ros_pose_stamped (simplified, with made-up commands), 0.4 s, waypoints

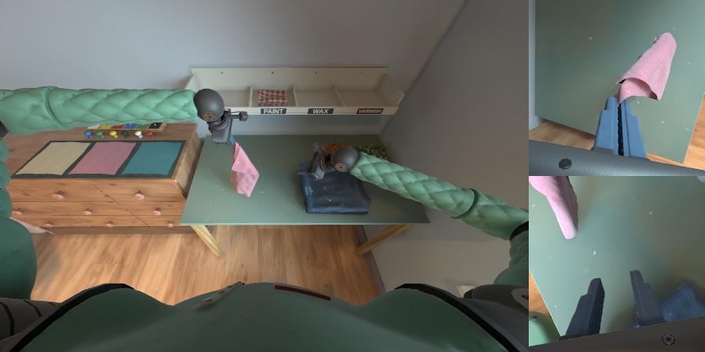R 646 -164 1015, 39 57 -72, 90 -41 17, 30. L 678 131 1148, 32 -14 -94, -94 8 -34, 2. Base. Head 0 52. Camera 138 -1 1621, 61 0 -79, 0 -100 0
right_pose: {position: {x: 0.6457, y: -0.1636, z: 1.0154}, orientation: {x: -0.763, y: -0.528, z: -0.350, w: 0.132}}
right_gripper: {position: 0.0297}
left_pose: {position: {x: 0.6777, y: 0.1313, z: 1.1480}, orientation: {x: -0.659, y: 0.731, z: -0.162, w: 0.076}}
left_gripper: {position: 0.0017}
base: {forward: 0.0000, left: 0.0000, turn_left: 0.000}
head: {pan: 0.000, tilt: 0.906}

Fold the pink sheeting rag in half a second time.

right_pose: {position: {x: 0.6458, y: -0.1546, z: 1.0241}, orientation: {x: -0.772, y: -0.498, z: -0.365, w: 0.149}}
left_pose: {position: {x: 0.7103, y: 0.1284, z: 1.1998}, orientation: {x: -0.663, y: 0.729, z: -0.167, w: 0.031}}
left_gripper: {position: 0.0000}
